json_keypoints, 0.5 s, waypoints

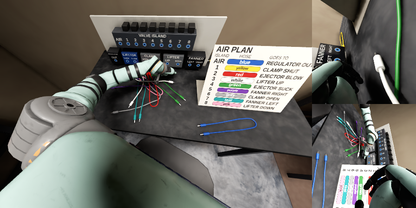R 363 -271 292, 33 -9 -94, 25 97 0, 13, tips 14 22 90, 14 58 91, 5 36 62. L 573 241 15, 37 30 -88, -64 77 -1, 23, tips 13 -14 90, 14 -64 92, 5 -36 62. Base. Head 30 56. Camera 100 35 536, 41 28 -87, 50 -87 -5
{"right": {"points": [322.8, -260.7, 404.3, 358.9, -286.9, 291.7, 367.1, -255.0, 291.7], "thumb": [13.8, 21.5, 90.2], "index": [14.1, 57.8, 91.4], "middle": [5.1, 36.5, 62.4]}, "left": {"points": [528.9, 204.9, 120.9, 558.9, 257.4, 15.0, 586.6, 224.4, 15.2], "thumb": [13.2, -14.3, 90.5], "index": [13.5, -63.6, 91.6], "middle": [5.0, -36.5, 62.3]}, "base": [0.0, 0.0, 0.000], "head": [0.522, 0.977]}

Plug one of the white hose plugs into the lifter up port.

{"right": {"points": [322.6, -260.7, 404.3, 358.7, -286.9, 291.7, 366.9, -255.1, 291.7], "thumb": [14.1, 22.0, 89.7], "index": [13.7, 57.7, 91.5], "middle": [5.5, 36.4, 62.0]}, "left": {"points": [517.5, 220.0, 125.3, 565.6, 258.4, 20.4, 579.8, 221.5, 20.8], "thumb": [13.2, -13.8, 90.2], "index": [13.6, -61.3, 91.2], "middle": [4.7, -36.5, 62.0]}}
